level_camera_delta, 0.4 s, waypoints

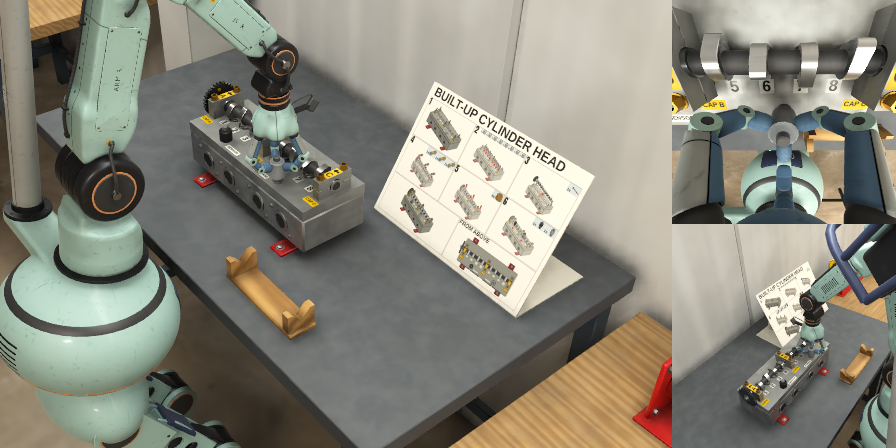R -107 1007 1440, 0 100 1, 14 1 -99, 26, tips 0 -22 132, 18 10 132, -17 10 132. Base. Camera 1988, 1 62 78, 100 -1 0

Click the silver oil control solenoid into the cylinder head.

R500511500500500500485t500517488i477487480m523487479
